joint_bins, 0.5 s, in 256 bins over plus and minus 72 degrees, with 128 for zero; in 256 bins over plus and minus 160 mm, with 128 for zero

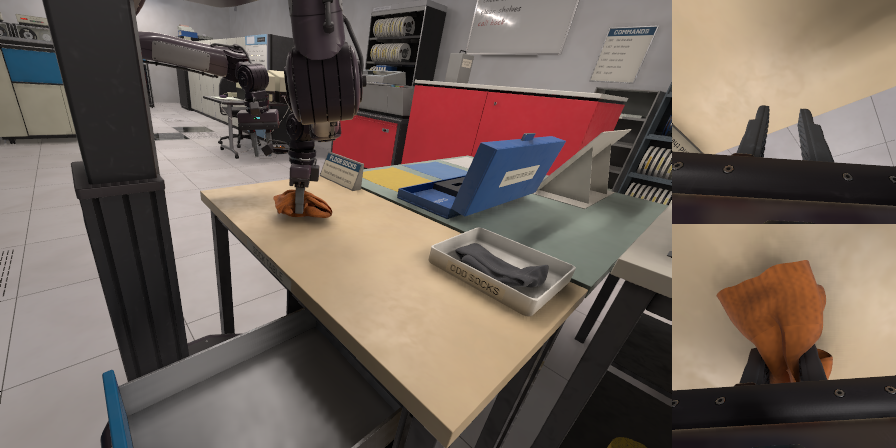R joints 6 10 -55 82 -42 -74 -46, 276 32 214, 0 0 -100, 62 79 0, 23. L joints -31 26 4 120 -62 -67 -51, 286 261 309, 15 3 -99, -82 56 -10, 28. Torso joints 877. Base. Camera -154 -623 530, 59 69 -42, 78 -62 8

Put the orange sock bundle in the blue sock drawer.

123 128 135 136 121 121 129 50 128 128 128 128 128 128 128 66 128 128 128 128
